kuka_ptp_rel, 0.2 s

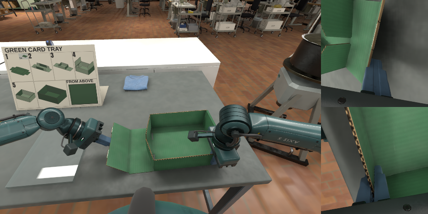R joints 57 57 -72 131 -115 94 -21, 340 -210 40, 7 -4 -100, 100 1 7, 3. L joints 71 58 -91 103 116 -46 27, 436 136 44, 1 -71 -71, -1 71 -71, 0. Torso joints 378. Base. Head -6 41. Camera 112 -8 494, 75 -7 -66, -10 -100 0

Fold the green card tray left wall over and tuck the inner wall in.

R: PTP_REL {A1 0.06, A2 -0.58, A3 -0.32, A4 -0.15, A5 -0.48, A6 0.58, A7 0.33}
R: GRIP(0.0)
L: PTP_REL {A1 1.68, A2 -0.89, A3 0.25, A4 1.42, A5 -1.19, A6 -0.28, A7 3.66}
L: GRIP(0.4)
